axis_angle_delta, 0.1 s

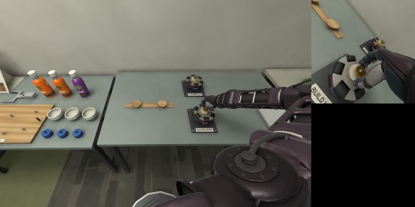R 361 -515 103, -1 0 -100, 96 -29 -1, 44, tips 12 11 105, 20 67 105, 5 68 105, -8 34 55, -18 33 50. Base. Head -31 50. Camera 116 -43 689, 55 -33 -77, -51 -86 0

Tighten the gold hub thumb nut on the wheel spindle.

position: 0.0 0.0 0.1; rotation: 0.01 0.00 1.00 7.0; thumb: 0.0 0.0 0.0; index: 0.0 0.0 0.0; middle: 0.0 0.0 0.0; little: 0.0 0.0 0.0
base: 0.0 0.0 0.0
